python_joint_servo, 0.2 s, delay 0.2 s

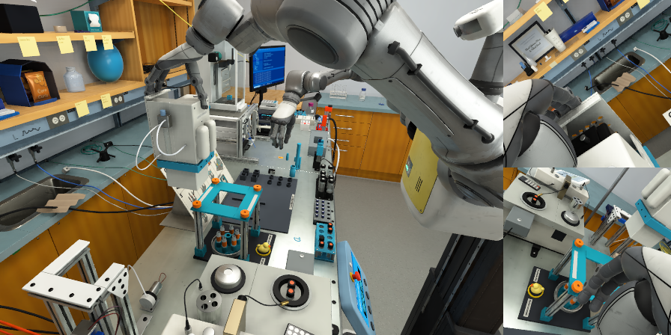R joints 75 87 -68 133 104 -47 -9, 513 -220 358, 0 0 -100, 34 94 0, 39, tips 14 23 134, 26 79 135, 6 79 135, -11 44 71. L joints 121 51 -100 95 85 -65 74, 743 96 561, 6 0 -100, -100 -4 -6, 104, tips 7 21 128, 26 -116 131, 7 -115 133, -10 -116 130. Torso joints 923. Base. Camera 383 707 731, 23 -86 -46, -96 -27 3
right.servo_j([1.304, 1.513, -1.182, 2.330, 1.821, -0.824, -0.160])
right.gripper.move(0.039)
right.move_thumb(0.014, 0.023, 0.134)
right.move_index(0.026, 0.079, 0.135)
right.move_middle(0.006, 0.079, 0.135)
right.move_ring(-0.011, 0.044, 0.071)
left.servo_j([2.105, 0.896, -1.742, 1.664, 1.476, -1.128, 1.299])
left.gripper.move(0.104)
left.move_thumb(0.007, 0.021, 0.128)
left.move_index(0.026, -0.116, 0.131)
left.move_middle(0.007, -0.115, 0.133)
left.move_ring(-0.010, -0.116, 0.130)
torso.move(0.923)
base.move(0.000, 0.000, 0.000)

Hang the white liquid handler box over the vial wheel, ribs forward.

right.servo_j([1.304, 1.514, -1.182, 2.332, 1.820, -0.824, -0.159])
right.gripper.move(0.040)
right.move_index(0.026, 0.078, 0.135)
right.move_ring(-0.011, 0.043, 0.071)
left.servo_j([2.155, 0.853, -1.725, 1.760, 1.476, -1.169, 1.428])
left.move_thumb(-0.001, -0.009, 0.134)
left.move_index(0.024, -0.095, 0.135)
left.move_middle(0.007, -0.102, 0.134)
left.move_ring(-0.010, -0.108, 0.132)
